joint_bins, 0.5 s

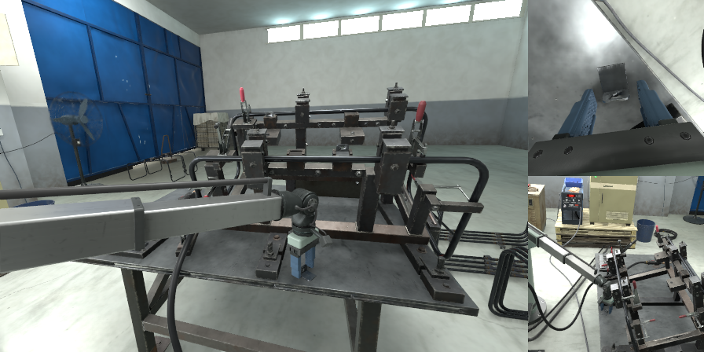R joints 89 83 288 295 0 -82 -101, 67 -1073 21, 0 0 -100, -21 98 0, 58. Camera -420 -646 482, 83 -50 -25, -53 -85 -3

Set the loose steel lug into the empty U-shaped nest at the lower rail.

128 128 128 128 128 128 128 3
